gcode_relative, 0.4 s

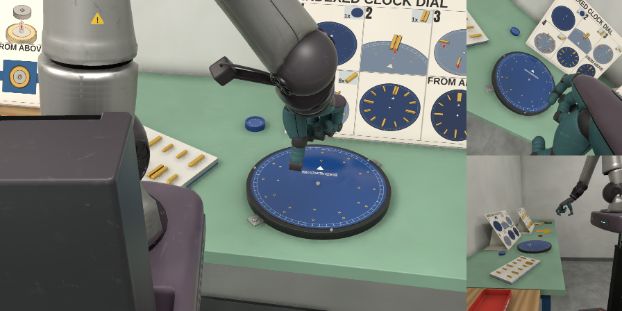R 267 -235 243, 0 0 -100, 98 -22 0, 31, tips 16 15 108, 16 80 109, 6 44 74, -10 40 66, -21 39 60. Base. Camera -539 -171 812, 82 3 -58, 2 -100 -2

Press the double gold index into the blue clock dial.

G91 G1 X56.8 Y67.2 Z-37.6 A0.0 B0.1 C-5.8 S32.0
